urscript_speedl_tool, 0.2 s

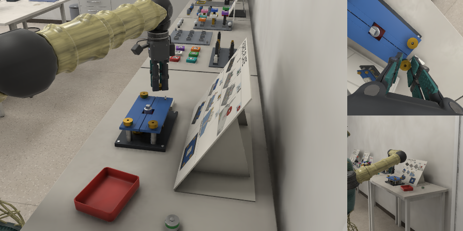R -44 423 946, 1 100 1, -20 -1 98, 23. Base. Camera 1358, 0 50 87, 100 -1 0

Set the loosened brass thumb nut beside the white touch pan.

speedl(in_tool([0.080, 0.109, -0.004, 0.01, 0.00, 1.75]), a=5)
rq_move(218)
set_base([0.000, 0.000, 0.00])
